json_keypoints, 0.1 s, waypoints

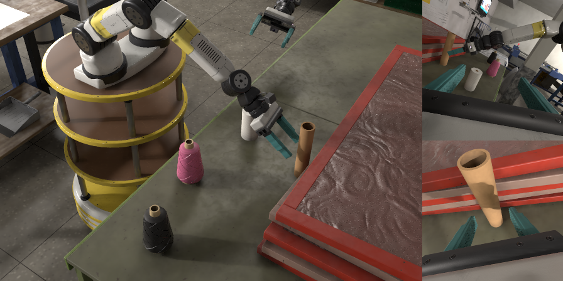R 881 -146 105, 74 9 -67, 12 -99 0, 68. L 600 186 235, 21 -97 -7, -95 -22 23, 110. Camera 1331 -1234 1158, -42 61 -67, 82 57 0
{"right": {"points": [792.3, -156.4, 184.5, 876.1, -102.0, 104.8, 886.4, -189.5, 104.5]}, "left": {"points": [574.0, 302.9, 243.5, 538.0, 171.4, 250.1, 661.1, 200.4, 220.3]}}

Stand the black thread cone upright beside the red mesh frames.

{"right": {"points": [746.6, -168.2, 208.0, 830.2, -113.9, 128.0, 840.8, -201.4, 128.1]}, "left": {"points": [574.4, 302.2, 243.3, 538.5, 170.7, 249.7, 661.6, 199.8, 220.1]}}
